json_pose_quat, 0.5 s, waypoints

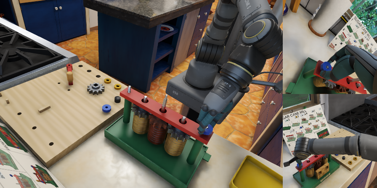R 502 205 164, 0 0 -100, 98 -19 0, 14, tips 14 20 105, 12 56 105, 6 38 53. Base. Camera 846 267 471, -63 -48 -61, -67 74 11
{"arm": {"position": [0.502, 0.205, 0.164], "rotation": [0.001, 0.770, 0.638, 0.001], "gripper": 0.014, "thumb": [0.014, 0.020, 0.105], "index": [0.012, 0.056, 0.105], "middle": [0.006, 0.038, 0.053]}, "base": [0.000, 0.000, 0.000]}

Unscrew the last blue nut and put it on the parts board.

{"arm": {"position": [0.501, 0.205, 0.165], "rotation": [-0.004, 0.673, 0.740, -0.001], "gripper": 0.000, "thumb": [0.014, 0.031, 0.102], "index": [0.014, 0.044, 0.102]}}
